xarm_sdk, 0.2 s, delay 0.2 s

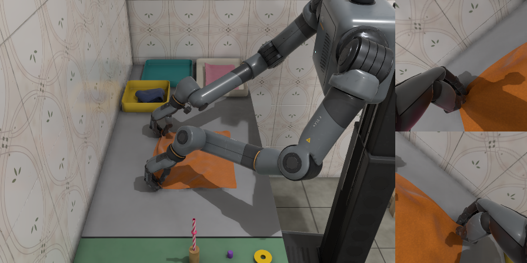R 649 -135 836, 1 0 -100, 99 13 1, 0, tips 18 43 121, 24 58 124, 6 60 124, -13 55 121. L 611 143 836, 1 1 -100, -99 -13 -1, 0, tips 17 -43 121, 24 -57 124, 6 -55 124, -13 -52 121. Base. Camera 379 1099 1734, 8 -81 -58, -99 -10 0
right.set_servo_cartesian([648.8, -135.1, 835.6, 179.5, -0.1, 97.4])
right.set_gripper_position(0)
right.move_thumb(17.7, 42.7, 121.5)
right.move_index(24.5, 57.6, 123.8)
right.move_middle(5.6, 60.1, 123.9)
right.move_ring(-13.3, 54.8, 121.3)
left.set_servo_cartesian([611.2, 143.2, 835.9, -179.2, 0.2, -82.6])
left.set_gripper_position(0)
left.move_thumb(16.7, -43.2, 120.8)
left.move_index(24.4, -57.4, 124.0)
left.move_middle(5.6, -54.7, 123.6)
left.move_ring(-13.0, -51.9, 120.8)
base.move(0.0, 0.0, 0.0)

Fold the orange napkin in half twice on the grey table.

right.set_servo_cartesian([645.8, -136.5, 840.5, 179.7, 0.0, 97.4])
right.move_thumb(20.7, 64.6, 110.5)
right.move_index(23.4, 43.2, 117.7)
right.move_middle(5.6, 52.3, 120.7)
right.move_ring(-13.3, 54.1, 121.2)
left.set_servo_cartesian([608.5, 143.4, 839.5, -179.7, 0.4, -82.5])
left.move_thumb(20.7, -64.2, 111.0)
left.move_index(23.4, -40.4, 117.2)
left.move_middle(5.6, -46.7, 120.5)
left.move_ring(-13.0, -50.6, 120.8)
